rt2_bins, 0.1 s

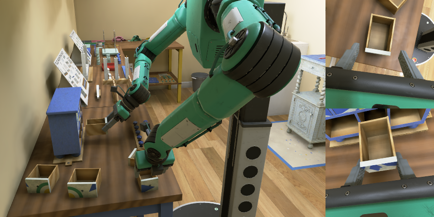R 508 -44 75, 74 10 -66, 14 -99 0, 58. L 321 319 80, 12 -54 -84, -98 -22 0, 79. Base. Camera 343 1092 625, -7 -92 -39, -100 7 1

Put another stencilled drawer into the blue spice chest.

0 129 128 127 127 128 127 144 128 128 128 128 128 128 72 128 128 128
